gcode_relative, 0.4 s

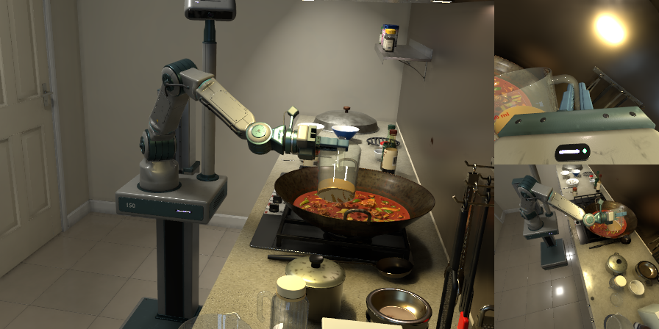R 439 661 350, -1 100 0, 75 1 66, 9. Camera 1737 652 691, -94 -18 -30, -20 98 3

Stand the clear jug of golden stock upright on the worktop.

G91 G1 X19.1 Y-15.9 Z9.3 A0.0 B2.4 C0.0 S0.0
